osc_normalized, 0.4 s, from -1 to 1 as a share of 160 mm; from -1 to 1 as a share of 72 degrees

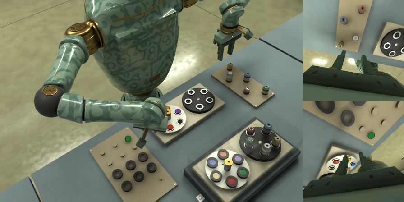R 394 -196 935, -40 14 -91, -67 -72 18, 34. L 317 261 985, -1 0 -100, 0 -100 0, 47. Camera 936 -494 1764, -58 34 -74, 58 81 -8

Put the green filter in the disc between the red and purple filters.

[-0.023, -0.158, -0.026, 0.063, 0.074, 0.175, 0.33, 0.000, 0.000, 0.000, 0.000, 0.000, 0.000, 0.14]
